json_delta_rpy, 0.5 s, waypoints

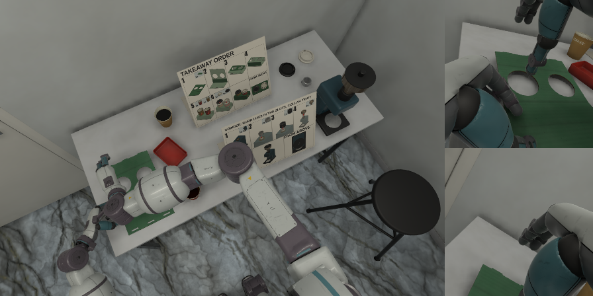R 832 194 876, 42 -4 -91, 90 -7 42, 112, tips 21 -6 153, 30 124 155, 6 127 155. L 695 242 798, -4 -75 -66, -100 7 -2, 20, tips 27 -30 153, 25 -87 154, 8 -54 92. Base. Camera 335 -29 2030, 29 -19 -94, -52 -85 1

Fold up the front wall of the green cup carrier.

{"right": {"position": {"x": 30.9, "y": -38.2, "z": -25.5}, "rotation": {"roll": 1.9, "pitch": 19.2, "yaw": 0.2}, "grip": 0.60, "thumb": {"thumb_x": 0.1, "thumb_y": 22.3, "thumb_z": 0.4}, "index": {"index_x": -0.1, "index_y": -20.2, "index_z": 0.1}, "middle": {"middle_x": 0.0, "middle_y": -21.6, "middle_z": 0.0}}, "left": {"position": {"x": -1.5, "y": -2.2, "z": -15.5}, "rotation": {"roll": 0.8, "pitch": 1.4, "yaw": 0.1}, "grip": 0.22, "thumb": {"thumb_x": -5.0, "thumb_y": 4.5, "thumb_z": 0.7}, "index": {"index_x": -3.1, "index_y": -3.7, "index_z": 0.6}, "middle": {"middle_x": 0.0, "middle_y": 0.0, "middle_z": 0.1}}, "base": {"forward": 0.0, "left": -0.2, "turn_left": 0.0}}
